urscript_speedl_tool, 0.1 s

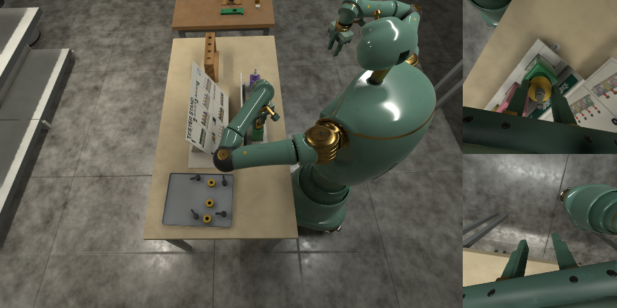R 462 849 983, 0 100 0, 41 0 -91, 40. L 91 922 621, 0 100 0, -89 0 -45, 35. Base. Camera 1071, -3 89 45, 100 3 0

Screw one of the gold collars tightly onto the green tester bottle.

speedl(in_tool([0.000, 0.000, 0.000, 0.00, 0.00, 0.00]), a=5) # right
rq_move(163) # right
speedl(in_tool([0.000, 0.000, 0.000, 0.00, 0.00, 1.82]), a=5) # left
rq_move(179) # left
set_base([0.000, 0.000, 0.00])
